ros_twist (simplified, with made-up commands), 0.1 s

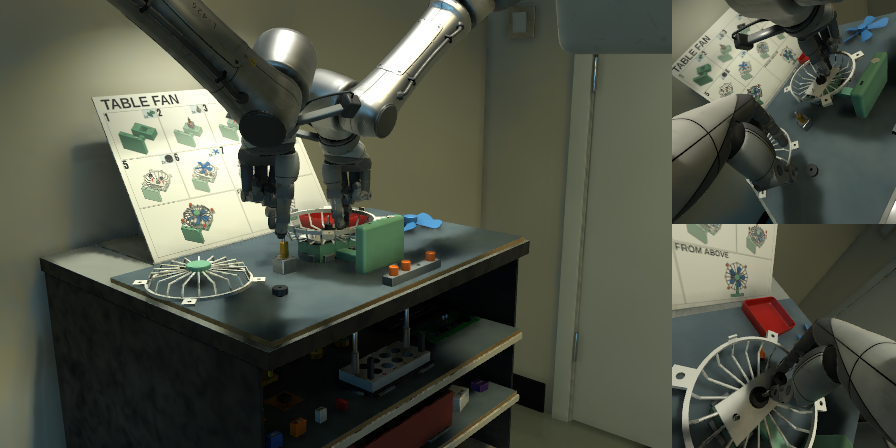R 630 -64 63, 0 0 -100, 54 -84 0, 9, tips 15 32 135, 17 67 136, 6 47 80, -11 44 71. L 520 146 112, 0 0 -100, -94 35 0, 17, tips 15 -27 134, 16 -74 136, 7 -47 80, -11 -43 71. Camera -245 675 346, 75 -62 -25, -64 -77 -2

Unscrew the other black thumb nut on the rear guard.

right_twist: {linear: {x: 0.000, y: 0.000, z: 0.000}, angular: {x: -0.01, y: 0.01, z: 0.09}}
right_gripper: {position: 0.000}
right_thumb: {thumb_x: 0.001, thumb_y: 0.054, thumb_z: 0.001}
right_index: {index_x: -0.009, index_y: 0.011, index_z: -0.008}
right_middle: {middle_x: 0.000, middle_y: 0.000, middle_z: 0.000}
right_ring: {ring_x: 0.000, ring_y: 0.000, ring_z: 0.000}
left_twist: {linear: {x: 0.000, y: 0.000, z: 0.000}, angular: {x: 0.00, y: 0.00, z: 0.00}}
left_gripper: {position: 0.017}
left_thumb: {thumb_x: 0.000, thumb_y: 0.000, thumb_z: 0.000}
left_index: {index_x: 0.000, index_y: 0.000, index_z: 0.000}
left_middle: {middle_x: 0.000, middle_y: 0.000, middle_z: 0.000}
left_ring: {ring_x: 0.000, ring_y: 0.000, ring_z: 0.000}
